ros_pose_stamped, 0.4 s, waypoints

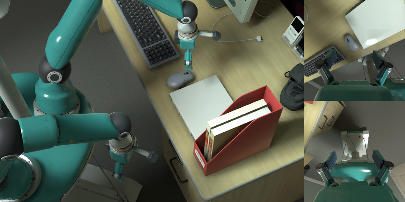R 394 -1 230, 0 0 -100, 0 -100 0, 96. L 431 478 185, 7 4 -100, 21 -98 -2, 96. Camera 738 -490 1489, -24 48 -84, 93 37 -5
right_pose: {position: {x: 0.3938, y: -0.0007, z: 0.2300}, orientation: {x: -1.000, y: 0.000, z: -0.001, w: 0.002}}
right_gripper: {position: 0.0960}
left_pose: {position: {x: 0.4310, y: 0.4777, z: 0.1848}, orientation: {x: -0.994, y: -0.105, z: -0.038, w: 0.015}}
left_gripper: {position: 0.0960}

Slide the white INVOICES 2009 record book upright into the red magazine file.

right_pose: {position: {x: 0.3178, y: -0.1025, z: 0.2306}, orientation: {x: -1.000, y: 0.000, z: 0.000, w: 0.000}}
left_pose: {position: {x: 0.5653, y: 0.4852, z: 0.1006}, orientation: {x: -0.944, y: -0.306, z: -0.115, w: 0.048}}
